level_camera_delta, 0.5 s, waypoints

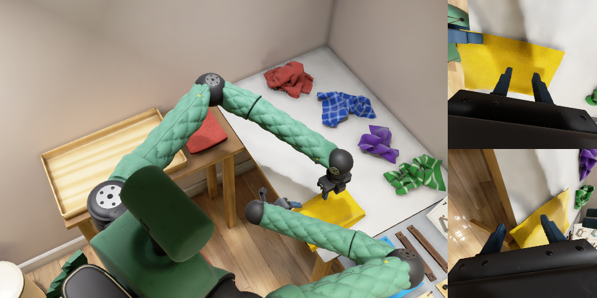R 200 1614 835, 66 67 34, 60 -74 31, 70. L 336 1528 863, 0 100 0, 89 0 46, 40. Base. Camera 1620, -3 82 57, 100 4 0

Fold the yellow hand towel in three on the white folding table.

R504471501 L500500500 B500500500
